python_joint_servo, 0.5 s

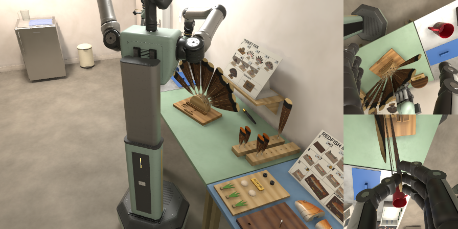R joints 114 15 -114 84 -71 31 14, 565 -54 379, -8 9 -99, -83 55 12, 0, tips 0 -7 145, 23 6 146, 0 7 147, -23 6 146. L joints 151 30 -128 106 -76 48 -17, 479 201 563, 0 0 -100, 99 16 0, 126, tips 0 76 145, 23 -74 147, 0 -74 147, -23 -74 147. Torso joints 943. Base. Camera -1320 -554 1120, 80 25 -54, 31 -95 1
right.servo_j([1.994, 0.256, -1.997, 1.469, -1.237, 0.543, 0.236])
right.gripper.move(0.000)
right.move_thumb(0.000, -0.007, 0.145)
right.move_index(0.023, 0.006, 0.146)
right.move_middle(0.000, 0.007, 0.147)
right.move_ring(-0.023, 0.006, 0.146)
left.servo_j([2.633, 0.529, -2.229, 1.850, -1.327, 0.833, -0.293])
left.gripper.move(0.126)
left.move_thumb(0.000, 0.076, 0.145)
left.move_index(0.023, -0.074, 0.147)
left.move_middle(0.000, -0.074, 0.147)
left.move_ring(-0.023, -0.074, 0.147)
torso.move(0.943)
base.move(0.000, 0.000, 0.000)

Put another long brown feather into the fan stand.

right.servo_j([1.989, 0.262, -1.995, 1.475, -1.234, 0.534, 0.237])
right.move_thumb(0.000, 0.003, 0.140)
right.move_index(0.023, 0.003, 0.145)
right.move_middle(0.000, -0.003, 0.143)
right.move_ring(-0.023, 0.003, 0.145)
